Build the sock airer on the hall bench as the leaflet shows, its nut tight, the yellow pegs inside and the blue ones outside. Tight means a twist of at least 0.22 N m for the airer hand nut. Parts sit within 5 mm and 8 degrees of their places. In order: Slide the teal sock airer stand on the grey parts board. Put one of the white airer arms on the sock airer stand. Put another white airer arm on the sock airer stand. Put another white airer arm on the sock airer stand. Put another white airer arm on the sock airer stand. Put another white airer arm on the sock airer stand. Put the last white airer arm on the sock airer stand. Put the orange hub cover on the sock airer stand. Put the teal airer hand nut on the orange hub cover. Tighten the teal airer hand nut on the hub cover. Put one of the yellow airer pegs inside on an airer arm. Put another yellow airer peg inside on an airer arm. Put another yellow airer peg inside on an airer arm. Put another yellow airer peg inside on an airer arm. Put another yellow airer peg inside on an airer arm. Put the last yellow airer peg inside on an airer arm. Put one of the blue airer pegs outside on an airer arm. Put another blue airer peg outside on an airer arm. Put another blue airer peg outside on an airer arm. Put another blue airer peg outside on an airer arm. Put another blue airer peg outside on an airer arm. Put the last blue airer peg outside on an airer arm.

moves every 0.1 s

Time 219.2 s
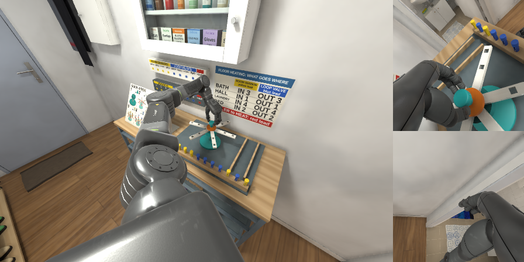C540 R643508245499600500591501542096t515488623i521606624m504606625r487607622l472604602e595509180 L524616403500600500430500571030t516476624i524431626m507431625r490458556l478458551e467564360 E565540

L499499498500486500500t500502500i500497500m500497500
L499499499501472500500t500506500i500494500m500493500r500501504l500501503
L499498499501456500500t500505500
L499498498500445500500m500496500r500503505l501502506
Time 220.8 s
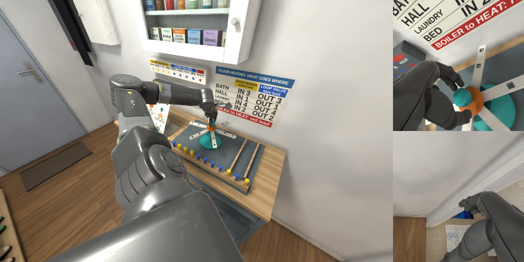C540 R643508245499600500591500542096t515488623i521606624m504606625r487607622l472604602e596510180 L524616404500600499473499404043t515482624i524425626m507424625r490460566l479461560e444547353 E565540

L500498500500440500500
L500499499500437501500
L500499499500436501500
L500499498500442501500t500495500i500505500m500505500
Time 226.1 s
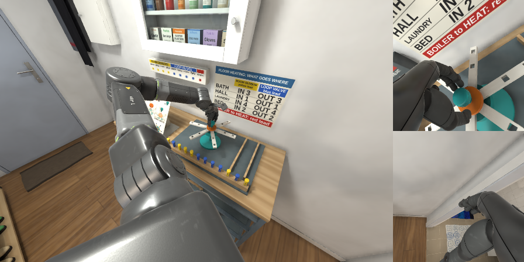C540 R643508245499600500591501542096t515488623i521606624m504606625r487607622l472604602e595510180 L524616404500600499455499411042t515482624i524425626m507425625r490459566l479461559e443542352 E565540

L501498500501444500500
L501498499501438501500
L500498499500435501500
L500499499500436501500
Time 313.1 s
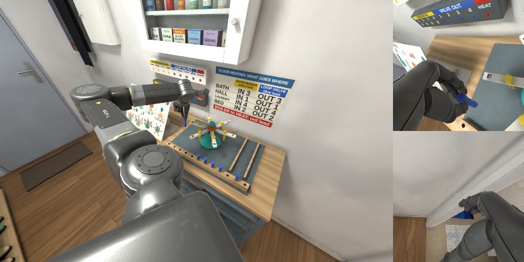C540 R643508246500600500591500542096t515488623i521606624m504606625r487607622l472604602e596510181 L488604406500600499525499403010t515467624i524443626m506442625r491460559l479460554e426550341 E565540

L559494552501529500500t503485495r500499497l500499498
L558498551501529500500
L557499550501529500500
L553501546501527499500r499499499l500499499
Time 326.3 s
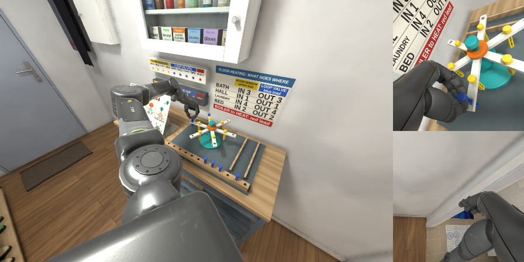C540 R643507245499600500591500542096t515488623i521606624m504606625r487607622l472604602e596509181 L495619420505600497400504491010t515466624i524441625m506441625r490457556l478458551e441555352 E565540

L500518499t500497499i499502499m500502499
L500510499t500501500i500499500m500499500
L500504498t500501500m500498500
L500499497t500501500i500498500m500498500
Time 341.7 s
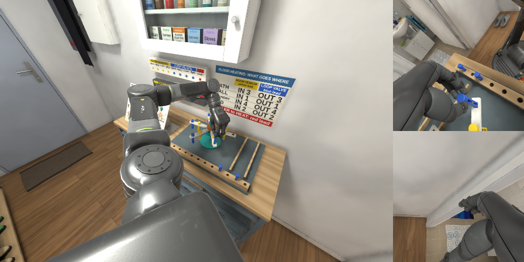C540 R643507245499600500591501542096t515488623i521606624m504606625r487607622l472604602e595509181 L525610371498600494454504589010t515467624i524443626m505442625r490457556l478458551e453557357 E565540

L500499499
hold
hold
Lt501486496
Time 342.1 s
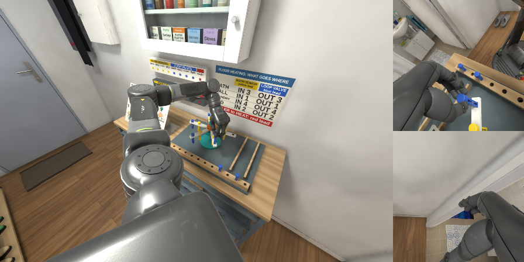C540 R643507245499600500591501542096t515488623i521606624m504606625r487607622l472604602e595509181 L525610371498600494454504589010t515467624i524443626m505442625r490457556l478458551e453557357 E565540

hold
L499500499
L499503498
L499509498
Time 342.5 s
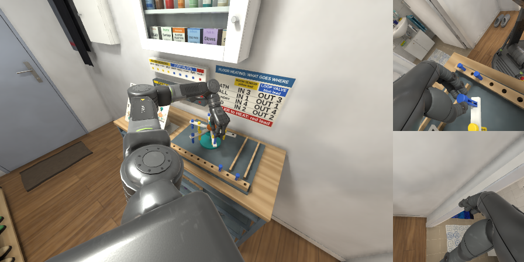C540 R643507245499600500591501542096t515488623i521606624m504606625r487607622l472604602e595509181 L525611371498600494454504589010t514467624i524443626m505442625r490457556l478458551e453557357 E565540

L499516498
L500522499
L500525499
L500521499t501492498i499504499m500503499
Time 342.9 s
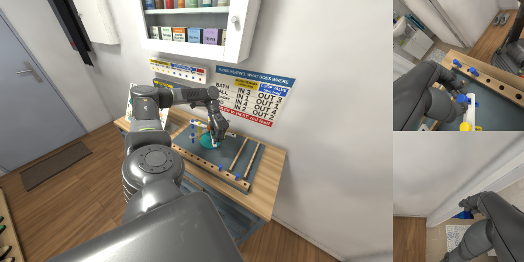C540 R643507245499600500591501542096t515488623i521606624m504606625r487607622l472604602e595509181 L525620371498600494454504589010t514467624i524443626m505442625r490457556l478458551e454558358 E565540

L499514499t500499500i500500501m500501500
L500507499t500501500i500499500m500499500
Lt500502500i500499500m500498500
L500496497500499500500t500502500i500498499m500498500
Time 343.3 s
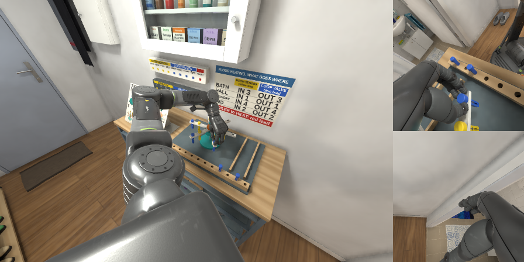C540 R643507245499600500591501542096t515488623i521606624m504606625r487607622l472604602e595509181 L525623371498600494454504589014t514469625i525441626m505440625r490457556l478458551e455558358 E565540

L500489495500498500500t500503500i500497500m500497500
L503483485501493500500t500504500i500496500m500496500
L506480470502485500500t500506500i499491500m500493500r500501502l500501501
L510493453503477500500t501502500i499495499m501496500r500502506l501502505
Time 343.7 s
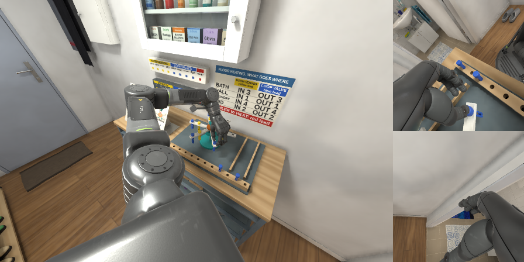C540 R643507245499600500591501542096t515488623i521606624m504606625r487607622l472604602e595509181 L527617363499600496443503582025t514474625i524435626m505434625r490457557l478459551e450557356 E565540

L512517441504471500500t501503500i499493499m501495500r500502504l500502504
L511536444504472500500i500497500r500502507l501502504
L508540457502479499500i500497500m500497500l500501504
L505531475501487498500m500498500r500500505
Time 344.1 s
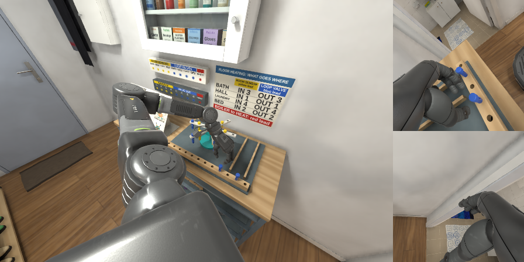C540 R643507245499600500591500542096t515488623i521606624m504606625r487607622l472604602e595509182 L531629346499600500420499560031t515476625i524431625m506430625r490460564l478461557e442554353 E565540

L503518489i500499500r500500502l500499503
L501506496r500500501l501500502
hold
hold
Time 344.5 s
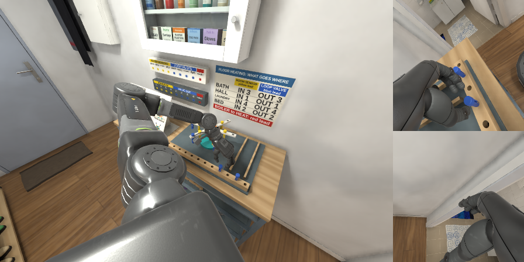C540 R643507245499600500591501542096t515488623i521606624m504606625r487607622l472604602e595509181 L531632344500600500418500558032t515476625i524430626m506430625r490460566l479461560e443554353 E565540

hold
hold
L500502499
L500505499
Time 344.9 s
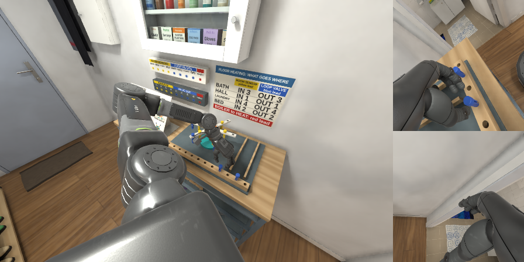C540 R643507245499600500591500542096t515488623i521606624m504606625r487607622l472604602e595509181 L531633344500600500418500558032t515476625i524430626m506430625r490460566l479461560e443554353 E565540

L500510499
L500513499
L500512498
L500508498t500496500i500503500m500503500
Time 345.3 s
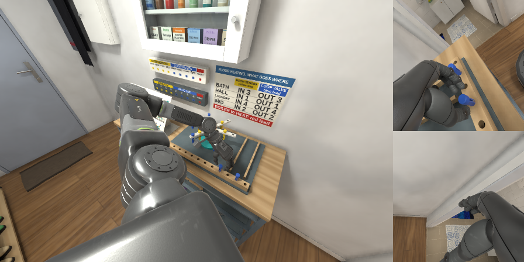C540 R643507245499600500591500542096t515488623i521606624m504606625r487607622l472604602e595509181 L531638344500600500418500558031t515476625i524430626m506430625r490460566l479461560e444555354 E565540

L500504499t500494500i500506500m500505500
L500501499t500494500m500505500
Lt500494500i500506500m500505500
Lt500495500i500506500m500505500
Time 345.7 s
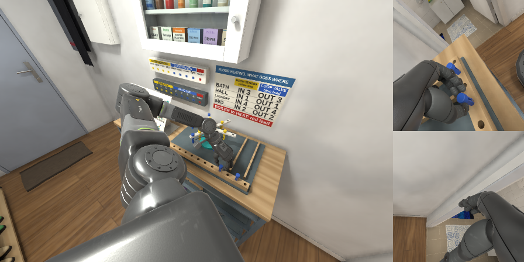C540 R643507245499600500591500542096t515488623i521606624m504606625r487607622l472604602e595509181 L531638344500600500418500558018t515469625i524437626m506436625r490460566l479461560e445555354 E565540

Lt500495500i500506500m500505500
Lt500495500i500506500m500505500
Lt500500499i500501500m500505500
L500498499t500497499i499503499m500501499
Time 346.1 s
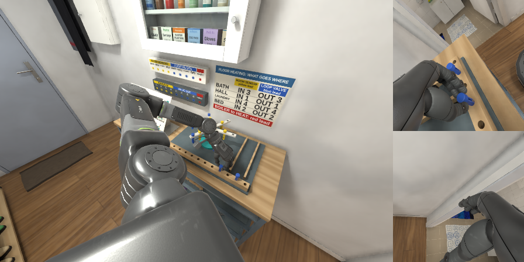C540 R643507245499600500591500542096t515488623i521606624m504606625r487607622l472604602e595509181 L531638344500600500418500558013t515469625i524440626m506440626r490460566l479461560e445555354 E565540

L500494499t501491497i499505498m500502498r500500499l500500499
L500486499t501485496i499507498m500504498r500500497l500500497
Re500499500 L501469501l501500497e490498494
L503452505r500500497
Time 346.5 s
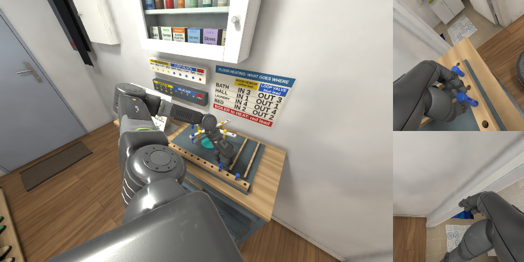C540 R643507245499600500591501542096t515488623i521606624m504606625r487607622l472604602e595509181 L531631344500600500418500558011t514466624i524440626m506440626r490460563l479461557e443554353 E565540

L510439518500499500500m500505498r500500497l501499497
L517438532500497501500t502487496i498508497m499506497
L526447550500496501500t503485496i498509497m499507497r500500497
L532461561500496500500t503485495r500500497l500500498
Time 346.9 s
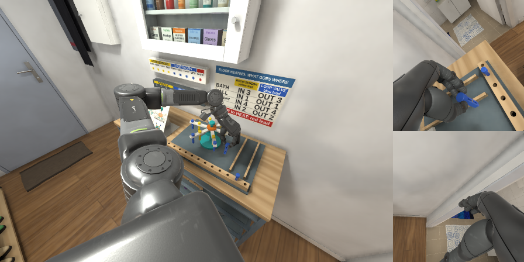C540 R643507245500600500591500542096t515488623i521606624m504606625r487607622l472604602e595509182 L539610359500600500416500555010t514466625i524441626m506440625r490460560l479460554e445555354 E565540

L535479567500495500500l500500498
L535491566500495500500r500499497l500500498
L530498557501496500500l500499498
L524499545501497500500
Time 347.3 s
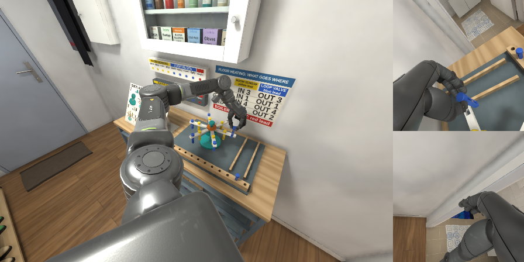C540 R643507245499600500591501542096t515488623i521606624m504606625r487607622l472604602e595509181 L551606382500600499413501550010t515466624i524441626m506440625r491459557l479460552e462558360 E565540

L514499527
L506499513i498509497r499498499l500499500
Le505497502
L499499500501499500500
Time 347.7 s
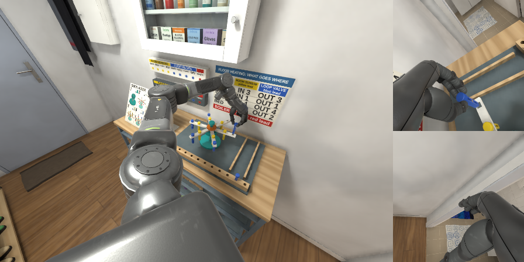C540 R643507245499600500591500542096t515488623i521606624m504606625r487607622l472604602e595509181 L553606388500600499413500549010t515466624i524441626m506440625r490458556l478459551e469559361 E565540

hold
hold
hold
L499499499499499499500
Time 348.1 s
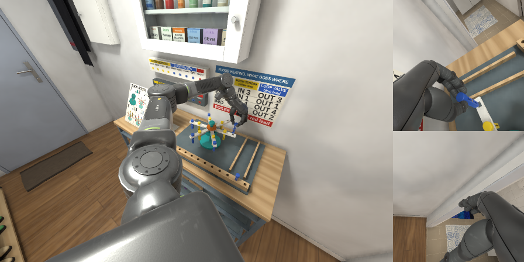C540 R643507245499600500591501542096t515488623i521606624m504606625r487607622l472604602e595509181 L554606388500600500412500548010t515466624i524441626m506440625r490458556l478458551e469558361 E565540

L498499499498498497500
L497500500497496496500
L496502500497496496500
L497504499497498498500
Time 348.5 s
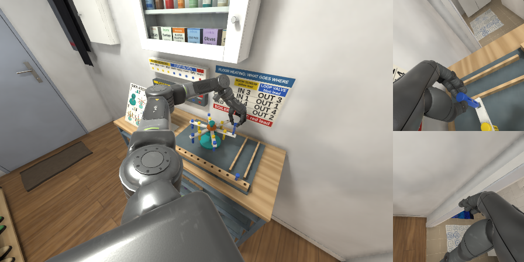C540 R643507245499600500591501542096t515488623i521606624m504606625r487607622l472604602e595509181 L553607388504600496411506544010t515466624i524441626m506440625r490458556l478458551e467559361 E565540

L499505499
L500505498
L500506498
L499504498
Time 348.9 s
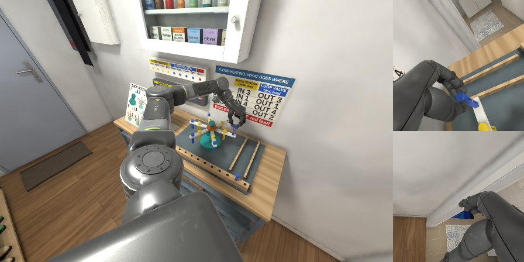C540 R643507245499600500591501542096t515488623i521606624m504606625r487607622l472604602e595509181 L553610388505600495411506544010t515466624i524441626m506440625r490458556l478458551e467559361 E565540

L499502499
hold
hold
hold
L500501498
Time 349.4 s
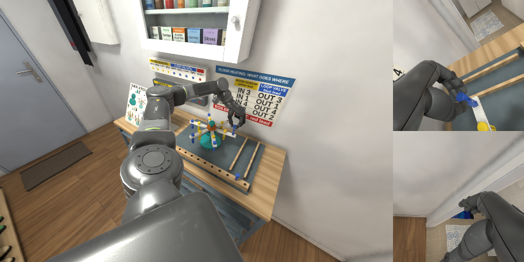C540 R643507245499600500591501542096t515488623i521606624m504606625r487607622l472604602e595509181 L553610388505600495411506544010t515466624i524441626m506440625r490458556l478458551e467559361 E565540

L500505498
L500513498
L499520499
L499524498
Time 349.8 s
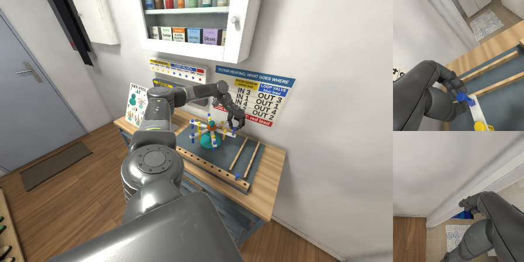C540 R643507245499600500591501542096t515488623i521606624m504606625r487607622l472604602e595509181 L553615388504600495411506544010t515466624i524441626m506440625r490458556l478458551e468561361 E565540

L499524499t501489497i498507498m500505498
L500518498t500496499i499503499m500502499
L500511499t500501500i500499500m500499500
Lt500501500i500499500
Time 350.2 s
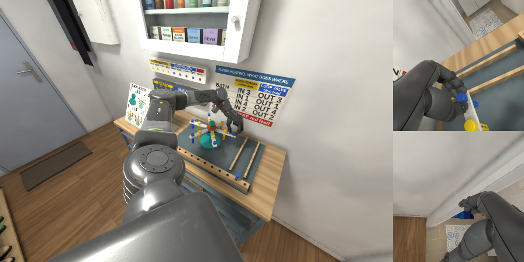C540 R643507245499600500591501542096t515488623i521606624m504606625r487607622l472604602e595509181 L553623388505600495411507544012t515467625i524440626m506440625r490458556l478458551e469562361 E565540

L499500498t500502500i500498500m500498500
L499495496t500503500i500498500m500498500
L498490492m500498500
L498489478501500500500t501507500i500493500m500493500r500502502l500501502
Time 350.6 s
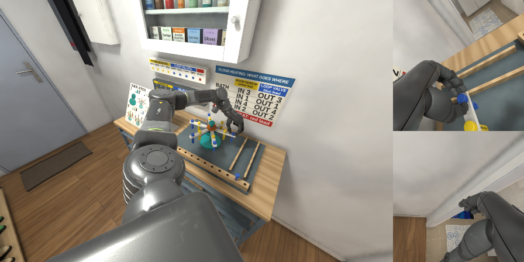C540 R643507245499600500591501542096t515488623i521606624m504606625r487607622l472604602e595509181 L553622387504600495411506544017t515469625i524437626m506437625r490458556l478458551e468562361 E565540

L497491460501501501500t500501500i500498500m500498500r500503503l500501504
L496495441502502501500t500504500i500495499m500496500r500501506l500501503
L496497428502503501500t500501500i500499499m501500500r500500504l501501505
L495500421502503502500t500504500i499497500m501497500r500500503
